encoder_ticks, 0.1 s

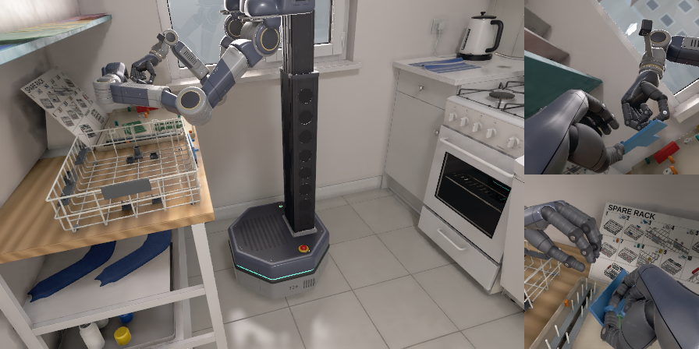R joints 10 27 -1 115 30 -95 16, 504 -141 1015, 12 50 -86, 99 -1 13, 0, tips 17 35 106, 19 52 107, 7 45 62, -11 43 56, -22 42 51. L joints 17 60 -57 55 136 -67 -85, 551 -76 1056, -5 -82 -57, 3 57 -82, 21, tips 15 -29 124, 21 -65 125, 4 -65 125, -12 -65 121, -28 -67 109. Torso joints 579. Base. Camera 340 1257 1328, -19 -85 -50, -97 25 -6
2160,2354,2037,3357,2389,968,2231,0,17,35,106,19,52,107,7,45,62,-11,43,56,-22,42,51,2247,2725,1404,2677,3601,1285,1082,21,15,-29,124,21,-65,125,4,-65,125,-12,-65,121,-28,-67,109,579,0,0,2048

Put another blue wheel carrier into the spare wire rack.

2157,2349,2039,3363,2424,968,2214,0,18,38,105,20,47,104,7,44,63,-11,43,55,-21,42,51,2243,2725,1404,2675,3600,1287,1081,21,15,-29,124,21,-64,126,4,-65,126,-12,-66,122,-28,-68,109,579,0,0,2048
